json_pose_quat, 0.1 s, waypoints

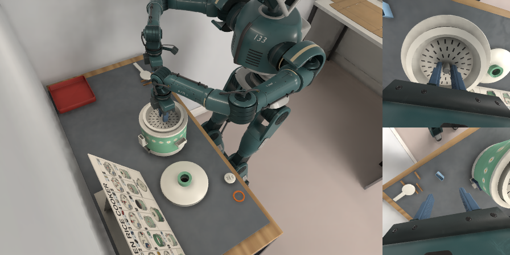R 423 -202 197, 0 0 -100, 26 97 0, 62. L 493 4 169, 0 0 -100, 0 100 0, 23. Base. Camera 806 659 1046, -35 -50 -79, -86 52 5
{"right": {"position": [0.423, -0.202, 0.197], "rotation": [0.000, 0.132, 0.991, 0.000], "gripper": 0.062}, "left": {"position": [0.493, 0.004, 0.169], "rotation": [0.002, 0.002, 1.000, 0.000], "gripper": 0.023}, "base": [0.000, 0.000, 0.000]}

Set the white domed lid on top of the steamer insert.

{"right": {"position": [0.423, -0.201, 0.197], "gripper": 0.074}, "left": {"rotation": [-0.002, 0.001, 1.000, 0.002]}, "base": [0.000, 0.000, -0.001]}
